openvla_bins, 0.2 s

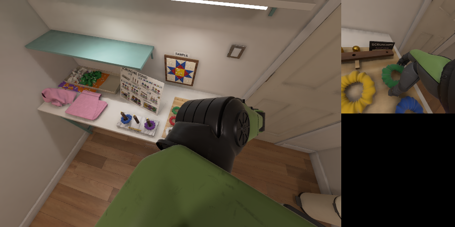R 366 42 949, -9 36 93, 85 -45 26, 80, tips 15 -1 125, 23 94 126, 6 95 125, -10 41 57. Base. Head -58 60. Camera 1640, 0 -50 -87

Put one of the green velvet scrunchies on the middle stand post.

127 121 115 127 125 119 173 128 128 128 128 128 128 128 128 128 128 128 127 128 128 128 128 128
